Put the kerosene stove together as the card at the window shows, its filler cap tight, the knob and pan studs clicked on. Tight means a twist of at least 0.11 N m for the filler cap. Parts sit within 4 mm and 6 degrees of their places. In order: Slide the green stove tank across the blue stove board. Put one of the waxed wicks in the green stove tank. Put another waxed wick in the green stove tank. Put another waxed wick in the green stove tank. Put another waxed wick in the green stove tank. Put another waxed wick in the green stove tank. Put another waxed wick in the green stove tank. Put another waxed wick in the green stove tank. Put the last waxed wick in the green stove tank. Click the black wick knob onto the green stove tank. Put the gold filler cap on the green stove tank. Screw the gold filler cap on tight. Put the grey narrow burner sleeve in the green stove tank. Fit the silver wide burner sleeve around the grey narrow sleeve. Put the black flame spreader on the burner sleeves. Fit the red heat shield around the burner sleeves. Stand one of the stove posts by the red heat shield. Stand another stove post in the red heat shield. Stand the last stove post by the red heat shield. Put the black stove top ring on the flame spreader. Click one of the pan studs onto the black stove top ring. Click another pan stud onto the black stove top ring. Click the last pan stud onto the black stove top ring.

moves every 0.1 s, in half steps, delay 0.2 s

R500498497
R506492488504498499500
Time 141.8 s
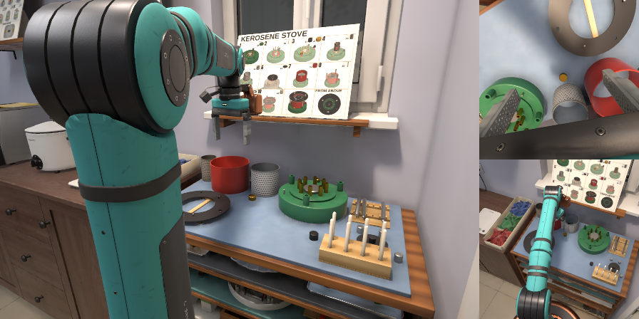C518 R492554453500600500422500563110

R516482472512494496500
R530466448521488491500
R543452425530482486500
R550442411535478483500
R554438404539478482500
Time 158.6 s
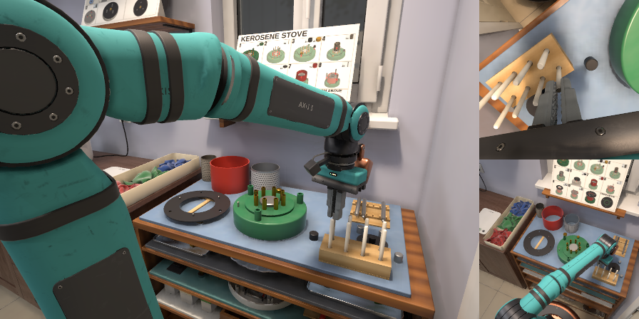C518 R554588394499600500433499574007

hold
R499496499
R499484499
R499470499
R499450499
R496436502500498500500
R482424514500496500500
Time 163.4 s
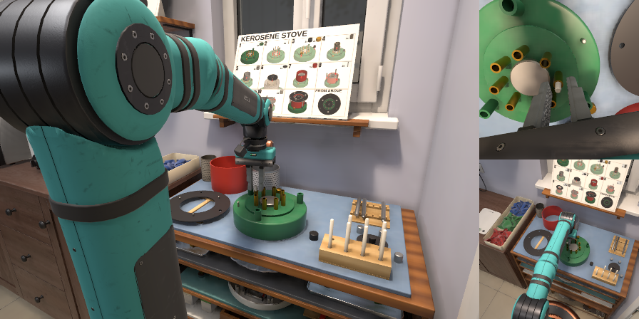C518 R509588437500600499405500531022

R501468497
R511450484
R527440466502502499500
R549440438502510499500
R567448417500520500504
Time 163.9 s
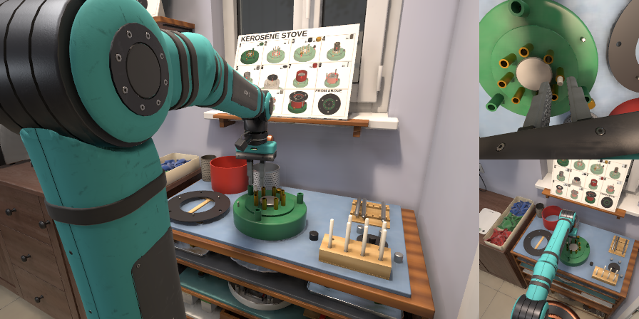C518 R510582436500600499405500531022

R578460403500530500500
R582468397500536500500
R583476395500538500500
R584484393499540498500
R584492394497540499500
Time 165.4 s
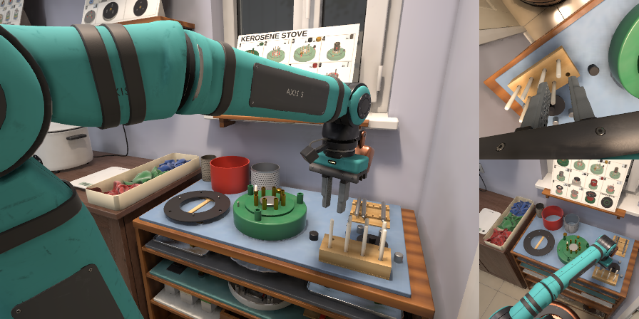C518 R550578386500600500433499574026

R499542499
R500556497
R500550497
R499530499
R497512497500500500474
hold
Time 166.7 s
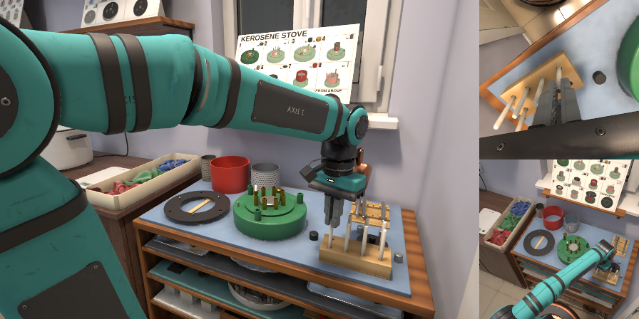C518 R550588386500600500433500574007

R499450499
R496436502
R487424521500494500500
R472418542500486500500
R455422570500478500500
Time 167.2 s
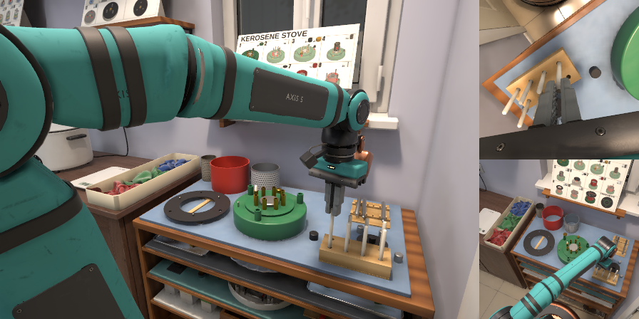C518 R550579387500600500433500574007

R444428587500474500500
R434438599500470500500
R433444605501468501500
R430452608501468502500
R431458609501468502500
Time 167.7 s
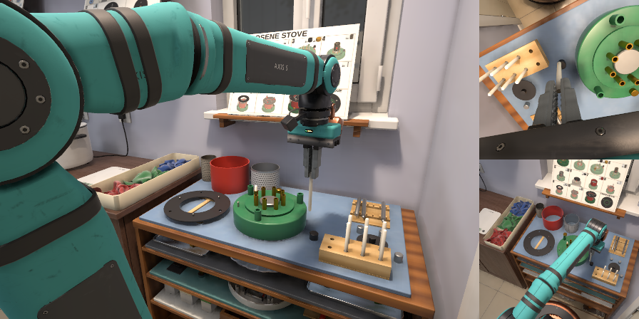C518 R539563404501600499420501561007

R429468611501468502500
R428476611501468502500
R431490610501472502500
R434504602501478502500
R449522577501486502500
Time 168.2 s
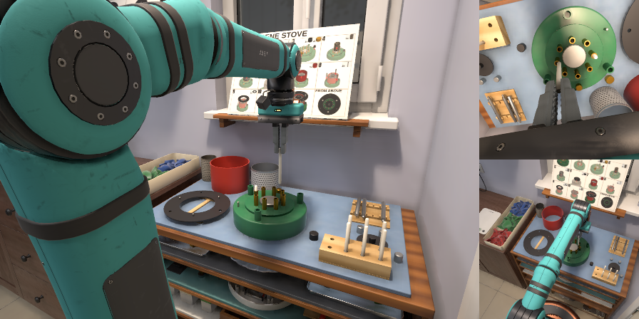C518 R524555429501600499408501539007

R467530550503492501500
R484526522
hold
hold
R499498498
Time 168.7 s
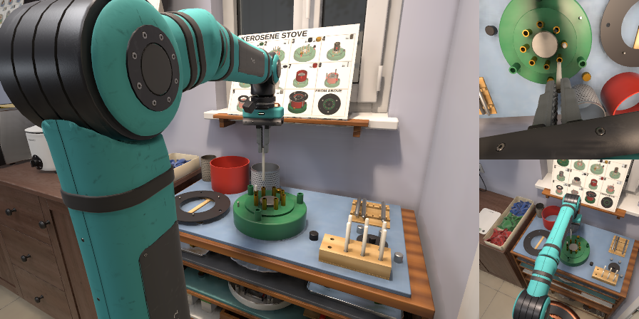C518 R515560442500600500405500531007

hold
R499500498
R500510500
R500522500
R500526500
R501522497
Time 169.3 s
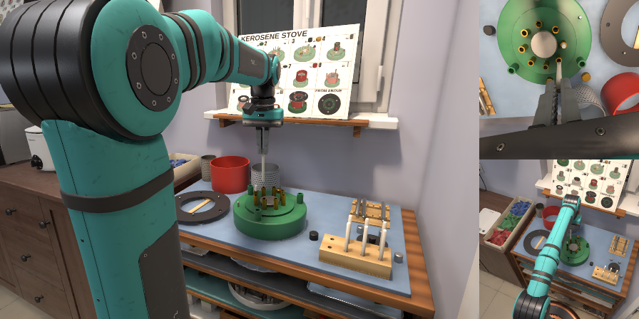C518 R515561443500600500405500531007

R501518497
R499514498
R499510498
hold
hold
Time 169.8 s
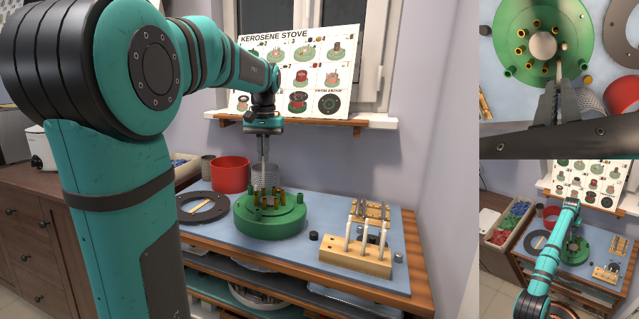C518 R516566443500600500405500531007

hold
R499534498
R499570498
R499598498
R499596498
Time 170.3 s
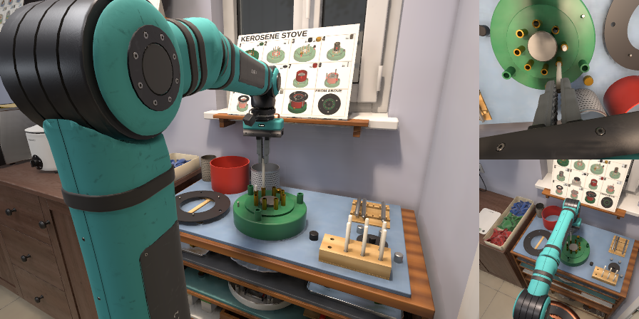C518 R516570443500600500405500531007

R499574496
R499546498
R499520498
hold
hold
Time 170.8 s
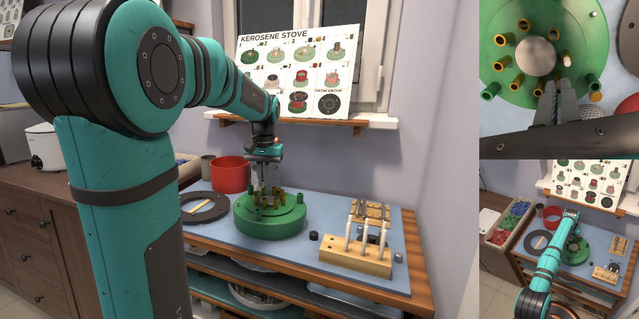C518 R516587443500600500405500531007

hold
R499498498500500500515
hold
hold
R499496498
R499482498
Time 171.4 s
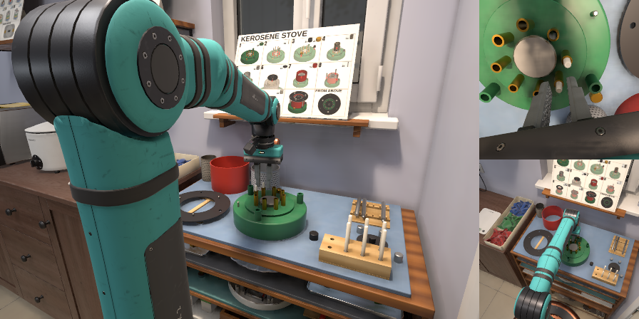C518 R516588443500600500405500531022

R501468496
R512452484
R526444469500504500500
R546444447500512500500
R563450429500520500504
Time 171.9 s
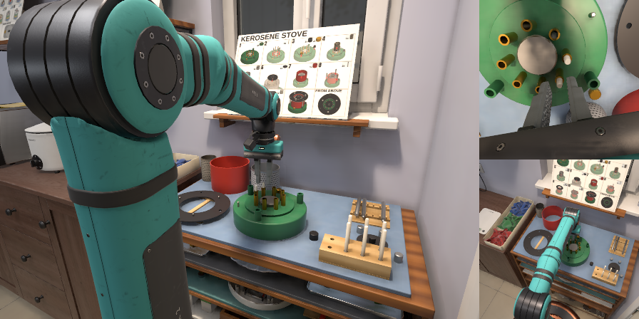C518 R516584442500600500405500531022

R576458416500526500500
R581466410500530500500
R581472407500534500500
R581480408497536499500
R582486405497536499500
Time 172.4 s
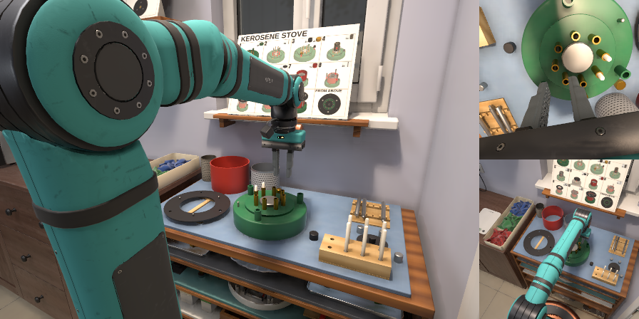C518 R528574429500600501410499543026

R582492406499534498500
R582500405499532498500
R581506406499528498500
R577516412499520499500
R569526421499514499500
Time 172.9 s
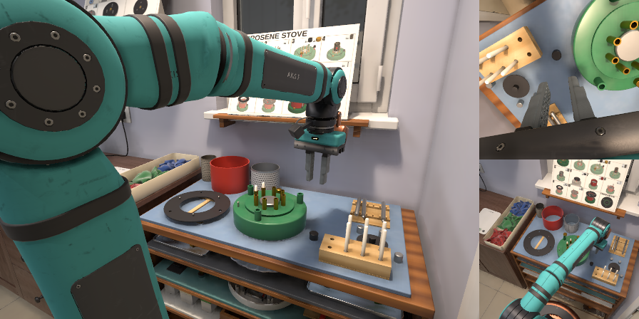C518 R546570409499600501424499565026

R551534441
R531536461
R515526481
hold
hold
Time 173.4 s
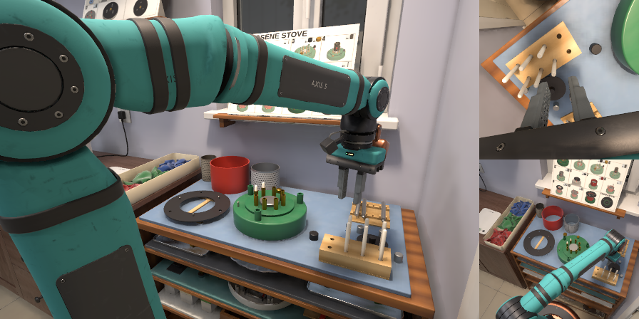C518 R562576391499600501433499574026

hold
R499520499
R500542497
R500554497
R500548497
